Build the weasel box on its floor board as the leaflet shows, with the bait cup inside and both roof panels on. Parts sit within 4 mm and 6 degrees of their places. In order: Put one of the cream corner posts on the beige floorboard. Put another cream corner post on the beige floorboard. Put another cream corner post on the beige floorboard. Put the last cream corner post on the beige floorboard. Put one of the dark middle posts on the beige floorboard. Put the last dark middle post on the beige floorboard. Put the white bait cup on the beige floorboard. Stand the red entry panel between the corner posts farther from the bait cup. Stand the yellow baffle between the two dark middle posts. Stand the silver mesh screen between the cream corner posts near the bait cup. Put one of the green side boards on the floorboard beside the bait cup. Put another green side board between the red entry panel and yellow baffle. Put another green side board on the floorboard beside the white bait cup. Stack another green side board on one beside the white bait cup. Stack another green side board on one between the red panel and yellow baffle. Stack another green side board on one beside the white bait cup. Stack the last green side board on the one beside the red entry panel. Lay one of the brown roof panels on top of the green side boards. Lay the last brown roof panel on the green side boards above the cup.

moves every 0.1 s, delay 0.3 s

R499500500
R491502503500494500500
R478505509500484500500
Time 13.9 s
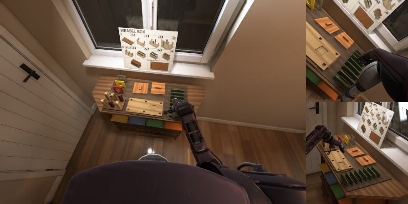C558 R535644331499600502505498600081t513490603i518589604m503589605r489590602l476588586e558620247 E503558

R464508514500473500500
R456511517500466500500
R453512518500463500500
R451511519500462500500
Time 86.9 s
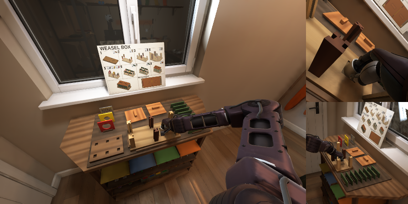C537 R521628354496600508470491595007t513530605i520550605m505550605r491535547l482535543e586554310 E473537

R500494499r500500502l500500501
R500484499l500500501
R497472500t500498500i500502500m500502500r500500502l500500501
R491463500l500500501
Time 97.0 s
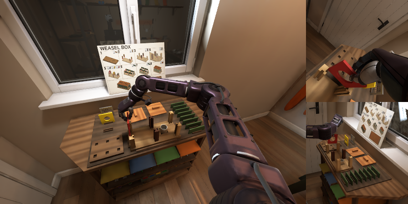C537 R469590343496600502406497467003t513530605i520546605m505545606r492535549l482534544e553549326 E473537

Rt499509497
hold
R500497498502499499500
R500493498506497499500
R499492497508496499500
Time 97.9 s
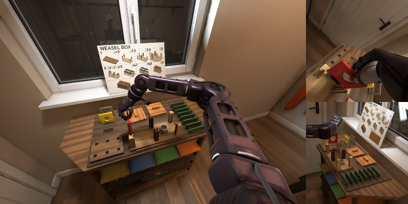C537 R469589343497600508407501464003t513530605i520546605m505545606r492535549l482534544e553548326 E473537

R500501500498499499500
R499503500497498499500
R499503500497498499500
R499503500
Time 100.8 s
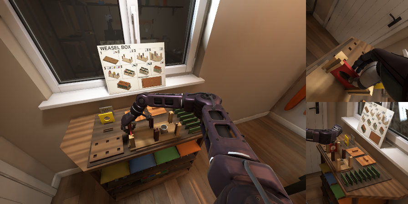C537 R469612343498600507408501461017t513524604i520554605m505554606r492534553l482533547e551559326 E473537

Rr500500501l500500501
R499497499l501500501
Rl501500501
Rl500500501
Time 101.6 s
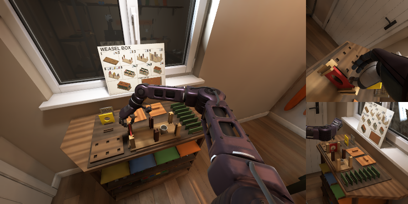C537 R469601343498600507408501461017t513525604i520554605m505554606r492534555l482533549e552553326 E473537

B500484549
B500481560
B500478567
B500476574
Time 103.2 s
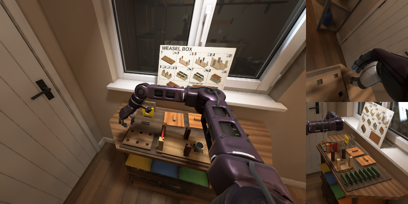C537 R469601343499600507408501461017t513525604i520554605m505554606r492534555l482533550e552553326 E473537

hold
hold
hold
E491501
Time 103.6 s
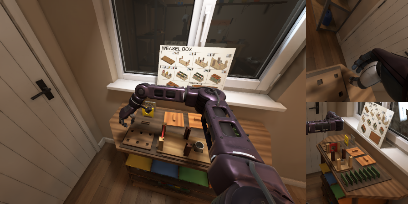C537 R469601343498600507408501461017t513525604i520554605m505554606r492534555l482533550e552553326 E473537

E468503
E435507
E408510
E396512
E407510
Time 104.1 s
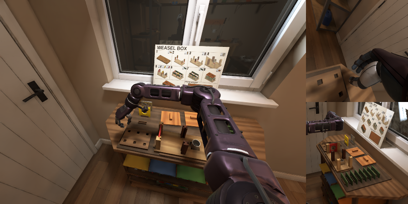C537 R461601340498600507411501455017t513525604i520554605m505554606r492534555l482533550e545553330 E469538

E436507
hold
hold
hold
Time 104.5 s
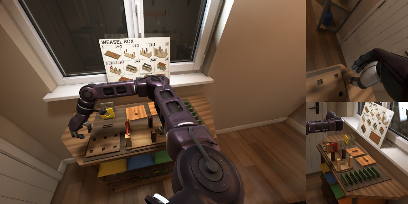C540 R420600316496600505436501423017t513525604i520554605m505554606r492534555l482533550e502552339 E446540

hold
hold
hold
R499501507500509500500t500497500i500503500m501502499
R497503515500519500500
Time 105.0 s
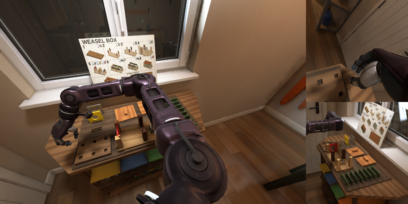C540 R414599309495600505442501419017t513525604i520554605m505554606r492534555l482533550e493552339 E441541

R496504523499528500500t500498500m500502500
R496504526499532500500
R495504528499534500500
R495504528499534500500e507494503
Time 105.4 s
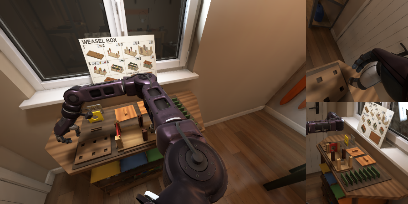C540 R413600314496600505429501430021t512522604i520556605m505556605r492534555l482533550e495552340 E441541

R495504527499534500500e504492501
R495505527499534500500
R495505527499534501500
R495504528500535501500
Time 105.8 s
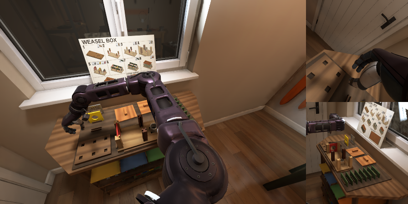C540 R411603326499600504405500469022t512522604i520557605m505557605r492534555l482533550e499551341 E441541

R496504528500535501500
R495504528500535501500
R495504528499535501500
R495504528499534501500
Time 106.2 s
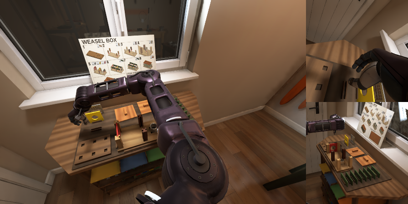C540 R410604338500600503401500517022t512522604i520557605m505557605r492534555l482533550e498550341 E441541

R495504528500535501500e482501494
R495505527500535501500e478501492
R496504528500535501500e478501491
R497505529500533501500
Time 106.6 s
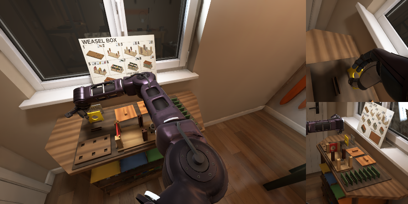C540 R408606350500600501420499560022t512522604i520557605m505557605r492534555l482533550e494551339 E441541

R496508527501527500500
R496512522501520500500
R497509512501510500500
R499503504
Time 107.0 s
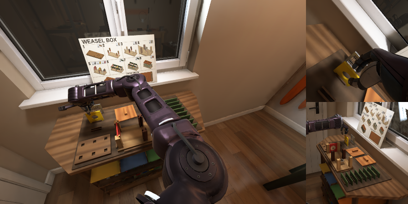C540 R407608362498600501456499590022t512522604i520557605m505557605r492534555l482533550e486551336 E441541

R501500499
R501500498500500500500
hold
R500504499
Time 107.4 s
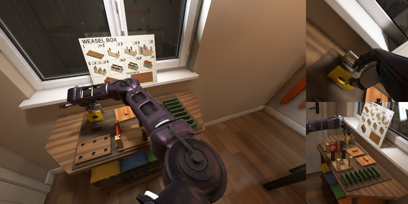C540 R406611367499600501468498595022t512522604i520557605m505557605r492534555l482533550e480554333 E441541

R502512498
R502517498500501500500
R502516499
R501510499t500505500i500495500m500495500
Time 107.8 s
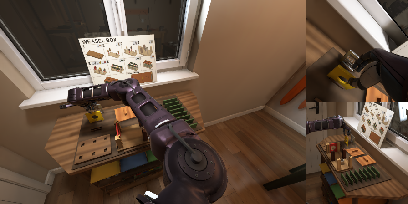C540 R407613367499600501468499595022t512522604i520557605m505557605r492534555l482533550e480555333 E441541

R500504499
Rt500505500i500495500m500495500
Rt500504500i500495500m500495500
Rt500504500i500495500m500495500
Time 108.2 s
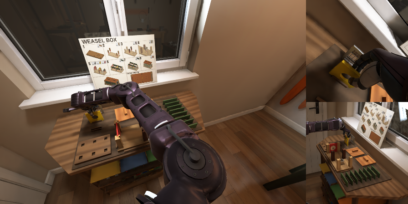C540 R407618367499600501469499595017t512524604i520554605m505554605r492534555l482533550e480558332 E441541

Rt500504500i500494500m500495500
Rt500504500i500494500m500495500
Rt500501500m500499500
Rt501506498i499498498m500498498
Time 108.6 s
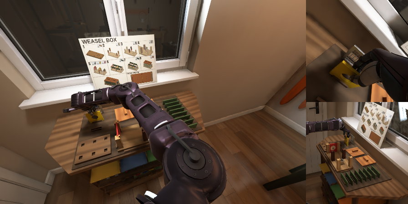C540 R407619367499600501469499595006t513529604i520548606m505548606r492534555l482533550e479558332 E441541

Rt501509497i498498498m500497498r500500497l500500498
Rl501500498
Rt501509497i499495498m500495498
R500493498r500500498l501500498
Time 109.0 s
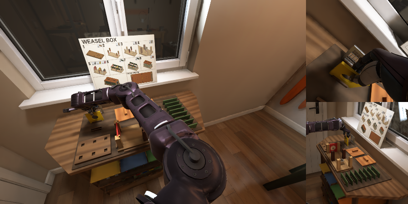C540 R407618367499600501469499595004t513530605i520546606m505546605r492534555l482533550e479558332 E441541

R500482498r500500498
R502469498500499500500
R505459497500498500500i499495499r500500498l500500498e511477507
R514455494500495500500
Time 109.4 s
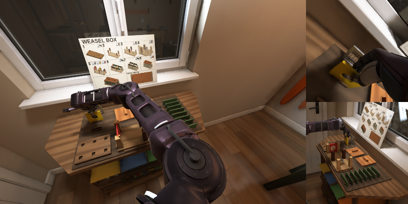C540 R407617366499600501469499595003t513531604i520546605m505546605r492534552l483533547e479558332 E441541

R524455491500491500500
R536461489500486500500e550474518
R544468486500481500500r500501499l500501499e558476516
R550477484500477500500
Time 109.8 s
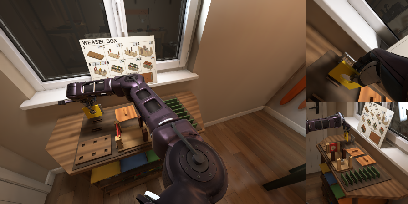C540 R410603365498600501464498593003t513530604i520546606m506546605r492534550l482533545e484551335 E441541

R553484482499473499500
R555489482499470499500
R556492482499467499500
R556494482499466500500
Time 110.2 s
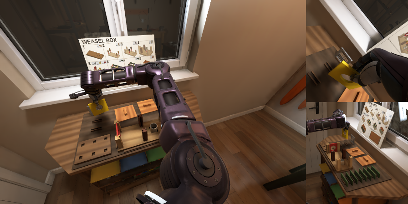C540 R427590360498600502440497580003t513530604i520546606m506546605r492535549l482534544e506542342 E441541

R556495482499465500500
R555496483499465500500
R554497483500465499500
R554496483500465499500
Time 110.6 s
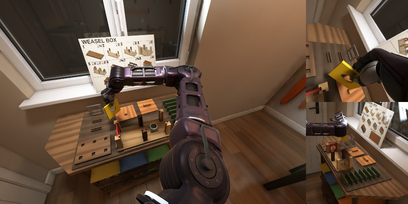C540 R449587354498600500411498546003t513530604i520546606m506546605r492535549l482534544e534545341 E441541

R555495482499465500500
R550498483499470500500
R540504486499479500500e526514480
R526508491499488499500e516510487
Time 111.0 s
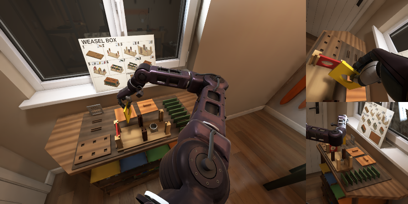C540 R470586347498600500400498500003t513530604i520546606m506546605r492535549l482534544e556551333 E441541

R511508496
R503507498
hold
hold
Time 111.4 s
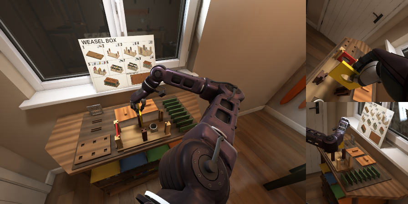C540 R484587342498600499403498475003t513530604i520546606m506546605r492535549l482534544e567556326 E441541

hold
hold
hold
R498500500
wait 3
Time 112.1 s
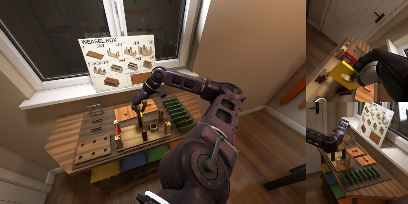C540 R485588342499600498403498474003t513530604i520546606m506546605r492535549l482534544e568556325 E441541

R500503500499497502500
R501506501498494503500
R502506501499495503500
R501504500
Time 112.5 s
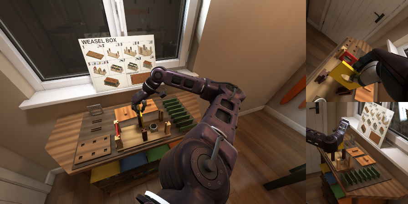C540 R484589342498600498403498474003t513530604i520546606m506546605r492535549l482534544e567556325 E441541

R500504499
R499504499
R499503499
hold
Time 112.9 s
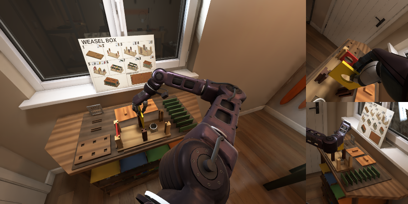C540 R485591342495600497405494469003t513530604i520546606m506546605r492535549l482534544e568556325 E441541

hold
hold
R499509499
R499520500
R499528500
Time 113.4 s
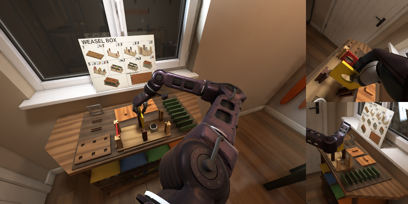C540 R485592342495600497405494469003t513530604i520546606m506546605r492535549l482534544e568556325 E441541

R499530500
R499531499
R499530499
R499526500500501500500
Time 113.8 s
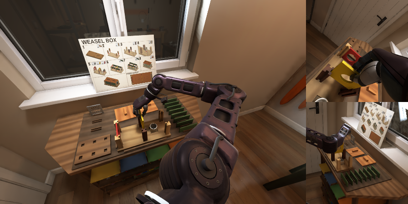C540 R485597343495600496405494469003t513530604i520546606m506546605r492535549l482534544e568556324 E441541

R499521500t501506498i499496499m500497499
R500512499t500502500i500499500m500499500
Rt500499500i500501500m500501500
R499499499t500497500i500503500m500503500
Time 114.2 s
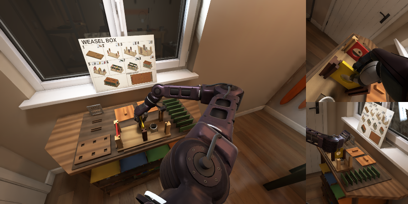C540 R485611343495600496405494469003t513530604i520546606m506546605r492535549l482534544e567556325 E441541

Rt500495500i500505500m500505500
Rt500494500i500508500m500507500r500499502l500500502
Rt500498500i500505500m500505500r500498503l500499503
Rr500499505
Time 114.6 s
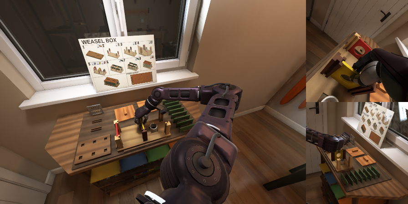C540 R485614343495600496405494470006t513528605i520547606m506548606r492535549l482534544e567556326 E441541

R500494499e500504499
R500484499r500501503l500500501e503504497
R492480502500503501500t500497500i499503500m500503500r500500502l500500501
R478484507499508503500l500500501
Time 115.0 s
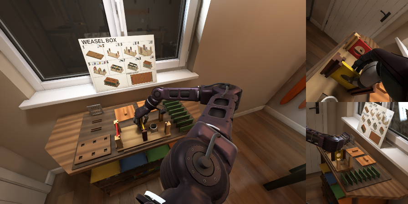C540 R485614343495600496405494470017t513524605i520554606m506554606r492533552l482533547e567556326 E441541

R465492513499515505500l500500501
R459498516499521508500l500500502
R457502518499524510500
R457503518500525510500i500500499
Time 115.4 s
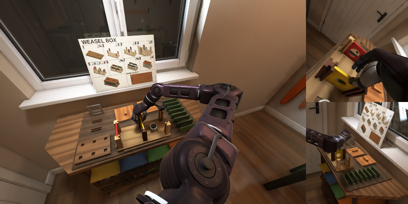C540 R481607344493600496404493474021t513523605i520556606m506556606r492534555l482533548e566556327 E441541

R458503517502524510500
R461502514503523509500
R464502512503521509500
R463503512503521509500
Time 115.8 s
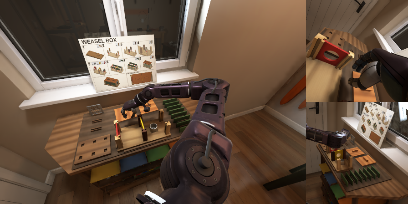C540 R465607352481598499402481505022t513522605i519557606m506557606r492533555l482533550e557553332 E441541

R461504513504521509500
R458504514505523509500
R456503516506525509500
R455503516507526510500
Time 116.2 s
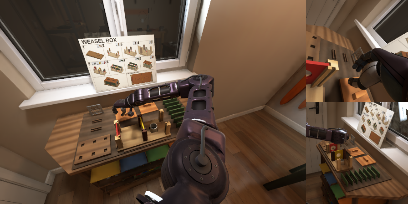C540 R450608358471595509410470533022t513522605i519557605m506557606r492533555l482533550e546552338 E441541

R455503516508526509500
R455504515508526508500
R454503516509526507500
R453503516510526506500
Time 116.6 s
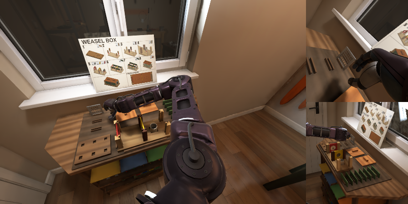C540 R433610365466590526429457557022t513522605i520557605m506557606r492533555l482533550e528557342 E441541

R453503517510525504500
R458506514508521503500
R467510511506515502500
R481509507504508501500
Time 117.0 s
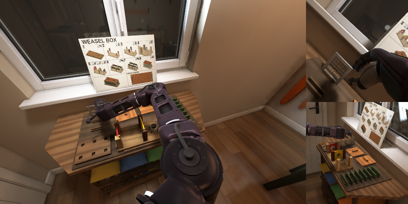C540 R416611372470583546457445571022t513522605i519557605m506557606r492533555l482533550e502565340 E441541

R493504503
hold
hold
hold
